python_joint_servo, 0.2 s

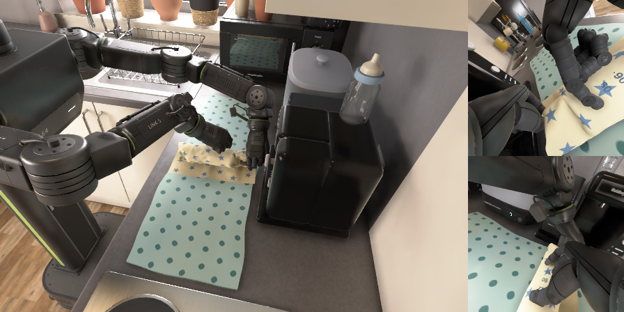R joints 95 14 -102 95 56 -56 101, 549 101 61, -3 38 -92, 100 3 -2, 33, tips 13 8 105, 12 71 105, 5 37 62, -8 34 56, -18 33 50. L joints 84 14 -87 37 119 -68 -67, 656 70 21, 0 0 -100, -13 99 0, 0, tips 12 -33 106, 14 -43 105, 5 -38 52, -9 -36 47, -18 -35 43. Torso joints 706. Camera 709 -511 615, -13 71 -69, 98 21 3
right.servo_j([1.662, 0.247, -1.784, 1.654, 0.976, -0.975, 1.763])
right.gripper.move(0.033)
right.move_thumb(0.013, 0.008, 0.105)
right.move_index(0.012, 0.071, 0.105)
right.move_middle(0.005, 0.037, 0.062)
right.move_ring(-0.008, 0.034, 0.056)
right.move_little(-0.018, 0.033, 0.050)
left.servo_j([1.461, 0.237, -1.524, 0.640, 2.077, -1.195, -1.177])
left.gripper.move(0.000)
left.move_thumb(0.012, -0.033, 0.106)
left.move_index(0.014, -0.043, 0.105)
left.move_middle(0.005, -0.038, 0.052)
left.move_ring(-0.009, -0.036, 0.047)
left.move_little(-0.018, -0.035, 0.043)
torso.move(0.706)

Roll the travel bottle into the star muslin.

right.servo_j([1.662, 0.241, -1.783, 1.652, 0.969, -0.978, 1.767])
right.gripper.move(0.035)
right.move_thumb(0.007, 0.005, 0.105)
right.move_index(0.013, 0.071, 0.105)
left.move_thumb(0.015, -0.056, 0.096)
left.move_index(0.018, -0.025, 0.097)
left.move_ring(-0.009, -0.035, 0.047)
left.move_little(-0.018, -0.034, 0.044)
